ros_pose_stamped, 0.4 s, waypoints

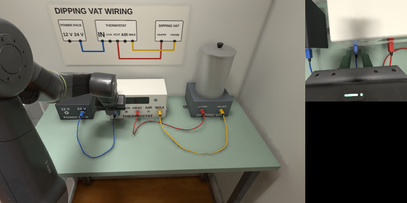R 511 143 64, 37 22 -90, 49 -87 -1, 28. Camera 43 -270 593, 71 35 -61, 45 -89 2
pose: {position: {x: 0.5112, y: 0.1428, z: 0.0641}, orientation: {x: -0.944, y: -0.248, z: -0.210, w: 0.059}}
gripper: {position: 0.0279}

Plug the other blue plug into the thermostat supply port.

pose: {position: {x: 0.4890, y: 0.1204, z: 0.1041}, orientation: {x: -0.944, y: -0.249, z: -0.208, w: 0.056}}
gripper: {position: 0.0628}
